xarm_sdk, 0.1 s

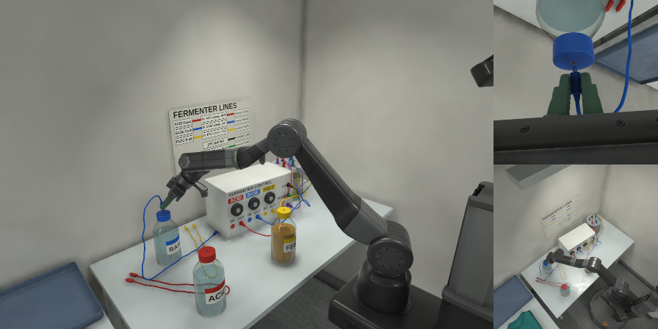R 775 336 1014, 46 50 -74, -74 67 0, 12. Base. Camera -205 795 1537, 70 -64 -33, -68 -73 -3
arm.set_servo_cartesian([775.2, 336.3, 1013.6, 179.9, 42.7, -132.5])
arm.set_gripper_position(96)
base.move(0.0, 0.0, 0.0)

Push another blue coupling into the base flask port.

arm.set_servo_cartesian([775.2, 336.3, 1009.4, 179.9, 42.6, -132.4])
arm.set_gripper_position(2)
